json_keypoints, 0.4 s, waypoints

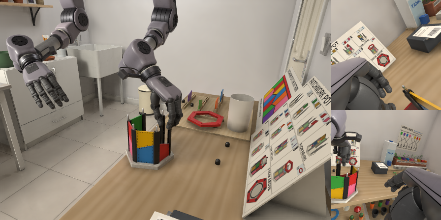R 349 12 183, -16 43 -89, 63 73 24, 96, tips 15 -12 123, 26 105 124, 5 106 125, -16 106 122, -40 102 103. L 289 346 140, 5 8 -100, -24 -97 -9, 18, tips 14 -30 124, 22 -64 126, 5 -63 125, -11 -40 68, -27 -38 59. Base. Camera 823 561 426, -85 -34 -39, -38 92 2
{"right": {"points": [369.2, -39.9, 288.8, 312.6, -30.4, 168.5, 386.2, 54.7, 196.6], "thumb": [15.1, -12.0, 123.1], "index": [25.9, 105.5, 124.4], "middle": [5.0, 106.2, 125.3], "ring": [-16.1, 106.2, 121.7], "little": [-39.7, 102.0, 103.2]}, "left": {"points": [283.0, 336.8, 259.6, 284.8, 327.4, 138.4, 294.2, 364.5, 141.8], "thumb": [14.5, -29.9, 124.5], "index": [21.9, -63.5, 125.6], "middle": [5.0, -63.2, 125.1], "ring": [-11.3, -40.0, 67.7], "little": [-27.1, -37.8, 59.3]}, "base": [0.0, 0.0, 0.000]}

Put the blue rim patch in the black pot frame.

{"right": {"thumb": [15.0, -11.9, 123.1], "index": [25.9, 105.4, 124.4], "ring": [-16.1, 106.2, 121.8]}, "left": {"points": [283.1, 336.0, 282.9, 284.9, 326.6, 161.7, 294.3, 363.7, 165.1], "thumb": [14.6, -30.1, 124.5], "index": [22.1, -64.0, 125.7], "middle": [5.0, -63.3, 125.1], "ring": [-11.3, -39.9, 66.0], "little": [-27.3, -37.7, 59.4]}, "base": [-0.1, 0.0, 0.000]}
